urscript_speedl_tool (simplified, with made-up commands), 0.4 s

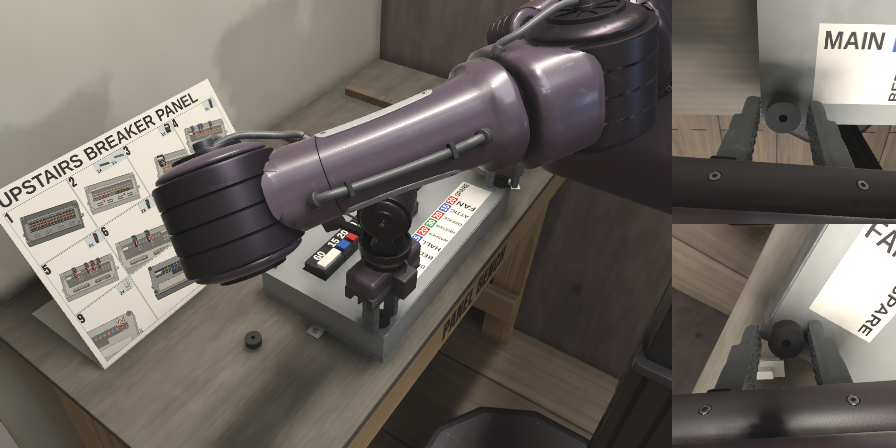R 308 672 907, 0 100 0, -100 0 2, 36. L 59 669 572, 0 100 0, 65 0 76, 36. Base. Camera 1572, -1 65 76, 100 1 0

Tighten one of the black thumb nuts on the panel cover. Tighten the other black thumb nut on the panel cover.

right: speedl(in_tool([-0.001, -0.002, -0.001, 0.00, -0.01, -2.24]), a=5)
right: rq_move(171)
left: speedl(in_tool([0.002, 0.001, 0.000, 0.00, 0.00, -2.24]), a=5)
left: rq_move(171)
set_base([0.000, 0.000, 0.000])
